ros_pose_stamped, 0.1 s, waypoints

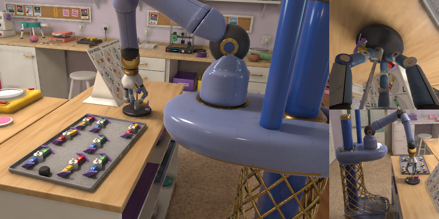R 439 -303 828, 4 -31 -95, 100 10 1, 19, tips 0 -30 147, 10 6 147, -10 6 147. Base. Camera 83 822 1270, 17 -91 -38, -98 -20 4
pose: {position: {x: 0.4391, y: -0.3034, z: 0.8275}, orientation: {x: 0.664, y: 0.731, z: -0.104, w: 0.120}}
gripper: {position: 0.0193}
thumb: {thumb_x: 0.0000, thumb_y: -0.0304, thumb_z: 0.1469}
index: {index_x: 0.0098, index_y: 0.0056, index_z: 0.1469}
middle: {middle_x: -0.0098, middle_y: 0.0056, middle_z: 0.1470}
base: {forward: 0.0000, left: 0.0000, turn_left: 0.000}

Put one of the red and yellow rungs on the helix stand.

pose: {position: {x: 0.4384, y: -0.3044, z: 0.8383}, orientation: {x: 0.701, y: 0.695, z: -0.110, w: 0.114}}
gripper: {position: 0.0190}
thumb: {thumb_x: 0.0000, thumb_y: -0.0305, thumb_z: 0.1469}
index: {index_x: 0.0099, index_y: 0.0056, index_z: 0.1469}
middle: {middle_x: -0.0100, middle_y: 0.0055, middle_z: 0.1469}
base: {forward: -0.0002, left: -0.0005, turn_left: 0.000}
